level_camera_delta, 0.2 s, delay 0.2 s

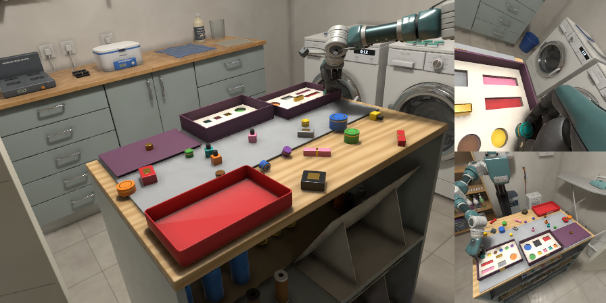R 317 407 1211, 3 100 2, 9 -2 100, 10, tips 16 29 124, 16 62 125, 7 45 63, -10 42 56, -22 42 51. Base. Camera 449, -5 45 89, 99 10 0

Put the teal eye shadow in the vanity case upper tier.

R500502502497500501490t501511497i501490497m500500500r500500500l500500500 B500500500
